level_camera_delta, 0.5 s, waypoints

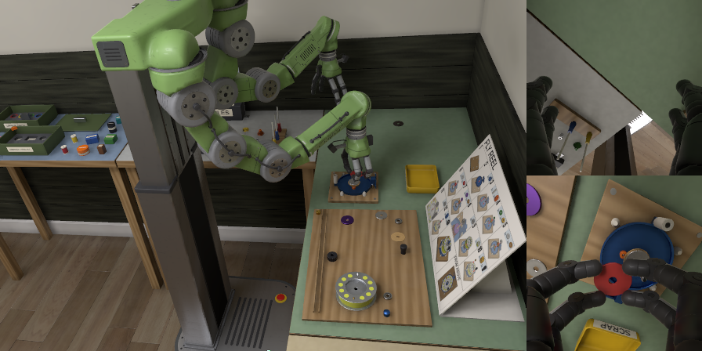R 189 962 1301, 0 100 -1, -26 1 97, 18, tips 18 -19 131, 18 16 131, -18 15 131, -18 -17 131. L 146 863 1670, 0 100 0, 54 0 -84, 126, tips 18 74 147, 18 -74 147, -18 -74 147, -18 74 147. Base. Camera 1041, -7 58 81, 99 12 0

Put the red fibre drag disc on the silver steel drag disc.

R495495533501500500485t500503499i500495498m500495498r500506498 L500500500 B500500500
